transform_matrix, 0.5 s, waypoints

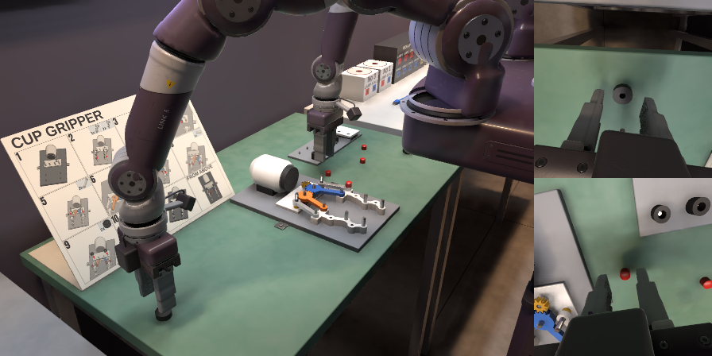R 426 -88 58, 0 1 -100, 0 -100 -1, 32. L 375 514 54, 0 0 -100, 99 -14 0, 44. Base. Camera -127 858 571, 54 -69 -47, -79 -61 -2
right matrix: 1.000 -0.003 0.002 0.426 -0.003 -1.000 0.005 -0.088 0.002 -0.005 -1.000 0.058; gripper: 0.032
left matrix: 0.141 0.990 -0.004 0.375 0.990 -0.141 -0.003 0.514 -0.004 -0.004 -1.000 0.054; gripper: 0.044
base: 0.000 0.000 0.000

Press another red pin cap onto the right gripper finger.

right matrix: 1.000 -0.004 0.003 0.412 -0.004 -1.000 0.005 -0.088 0.003 -0.005 -1.000 0.025
